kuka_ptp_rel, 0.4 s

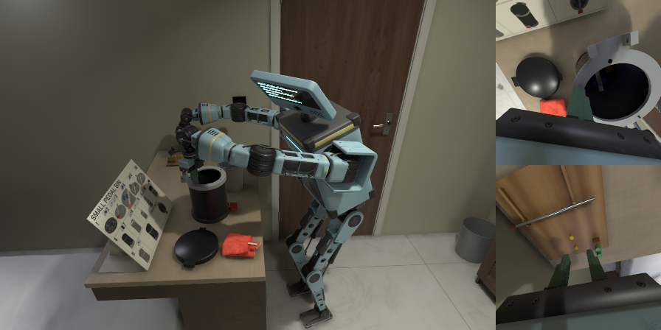R joints 114 52 -96 42 -93 70 12, 636 -613 1002, 30 -17 -94, 36 93 -5, 32. L joints 123 -2 -89 42 98 -100 2, 607 20 1113, 0 0 -100, -68 -73 0, 0. Torso joints 454. Base. Camera 646 1088 1773, -22 -84 -50, -96 27 -5

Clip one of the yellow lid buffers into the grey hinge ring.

R: PTP_REL {A1 -6.89, A2 -3.38, A3 1.72, A4 -9.25, A5 2.60, A6 -6.53, A7 2.34}
L: PTP_REL {A1 0.00, A2 0.05, A3 0.00, A4 0.10, A5 0.01, A6 0.01, A7 0.05}
L: GRIP(0.8)
